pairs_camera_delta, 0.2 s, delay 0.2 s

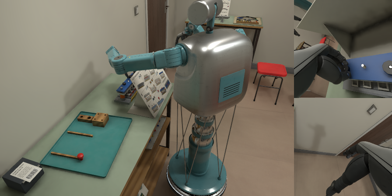R 267 -405 1734, 3 82 57, -50 -48 72, 96, tips 15 -12 123, 21 106 124, 4 106 125. L -124 -159 1614, 3 82 57, -97 17 -19, 16, tips 16 -32 123, 24 -64 125, 6 -63 124. Base. Camera 898, -3 -82 -57

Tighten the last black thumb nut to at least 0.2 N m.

R: position x=+0 y=+0 z=+0 rotation rx=+0.0 ry=-0.1 rz=+0.1 | L: position x=+2 y=+0 z=+0 rotation rx=+0.6 ry=+35.4 rz=+24.8 grip=-15 thumb thumb_x=-1 thumb_y=-17 thumb_z=-6 index index_x=-1 index_y=+7 index_z=-2 middle middle_x=+0 middle_y=+7 middle_z=-3 | base forward=+0 left=+0 turn_left=+0.0
